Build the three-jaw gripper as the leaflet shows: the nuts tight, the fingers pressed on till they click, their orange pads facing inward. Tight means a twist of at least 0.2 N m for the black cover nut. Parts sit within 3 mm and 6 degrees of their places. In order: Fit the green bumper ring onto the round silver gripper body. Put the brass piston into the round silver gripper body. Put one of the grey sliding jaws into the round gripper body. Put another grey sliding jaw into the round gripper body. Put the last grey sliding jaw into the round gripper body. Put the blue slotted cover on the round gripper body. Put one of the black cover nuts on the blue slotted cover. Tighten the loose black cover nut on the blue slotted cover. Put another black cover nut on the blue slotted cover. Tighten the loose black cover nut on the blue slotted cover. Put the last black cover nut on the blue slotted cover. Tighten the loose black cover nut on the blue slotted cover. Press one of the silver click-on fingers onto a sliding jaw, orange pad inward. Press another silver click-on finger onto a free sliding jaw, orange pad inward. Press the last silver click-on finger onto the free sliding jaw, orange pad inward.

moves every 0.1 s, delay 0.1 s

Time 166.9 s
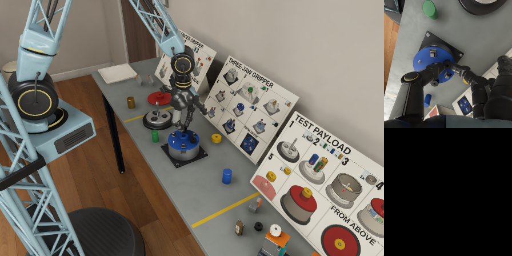C537 R494672478500600500561500579014t500480675i530614665m500517677r470615665e427509475

R499502500500554500500
R499502501500555500500
R500501500500555500500
R500501501500554500500
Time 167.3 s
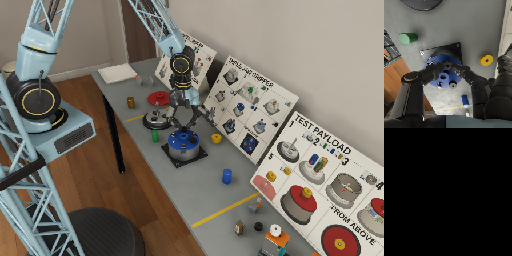C537 R494672477500600500597500525014t500480675i530614665m500517677r470615665e425510483

R500502501500554500500e495509527
R500502500500554500500
R500501500500554500500
R500502500500555500500
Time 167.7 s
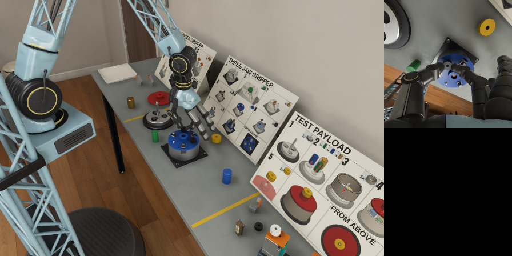C537 R494672477500600500582500442014t500480675i530614665m500517677r470615665e423513493

R500502500500555500500
R500502500500554500500e495514533
R500502500499554500500
R500502500499553500500i500499501m500496499r500499501
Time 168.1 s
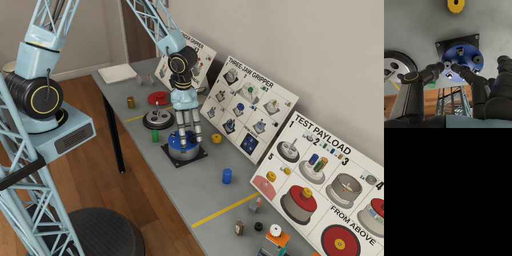C537 R494672477500600501518501402013t500480675i530614665m500517677r470615665e421518504

R500502500499552500500
R500502499500551500500
R500502499500551499500
R500502499499547499500
